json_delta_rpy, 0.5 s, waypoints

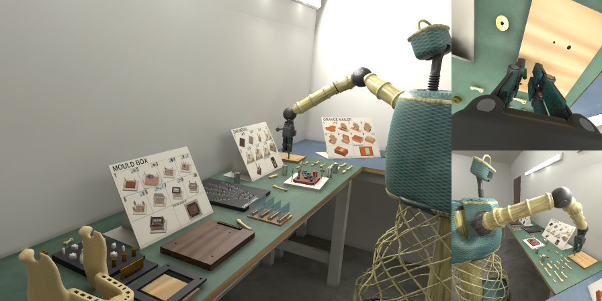R 898 -319 942, -1 0 -100, 13 -99 0, 18. Base. Camera -272 1917 1487, 58 -78 -22, -79 -61 4

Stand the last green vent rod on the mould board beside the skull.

{"arm": {"position": {"x": 0.6, "y": 0.2, "z": -27.9}, "rotation": {"roll": 0.3, "pitch": -0.3, "yaw": -0.5}}}
